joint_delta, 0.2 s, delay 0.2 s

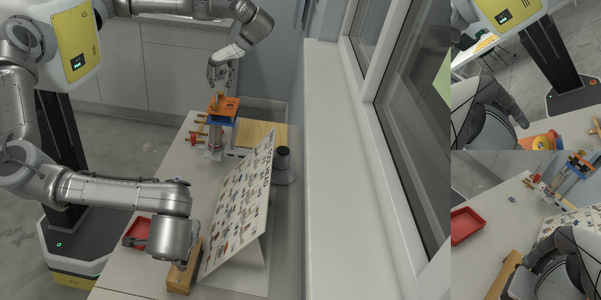R joints 40 59 -25 65 102 -93 -87, 617 -500 119, 0 0 -100, -1 100 0, 36, tips 14 24 134, 25 76 135, 7 77 135, -11 47 60. L joints 84 33 -59 79 124 -105 -88, 596 38 321, 0 1 -100, 94 35 0, 20, tips 14 -25 134, 16 -77 135, 7 -47 80, -11 -43 71. Torso joints 727. Base. Camera 779 -954 816, -12 78 -61, 98 19 5

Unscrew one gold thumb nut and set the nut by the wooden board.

R500501500505500501504486t503528492i499487497m500487495r500500500 L498502501503500501501499t500499500i500500500m500500500r500501500 B500500500
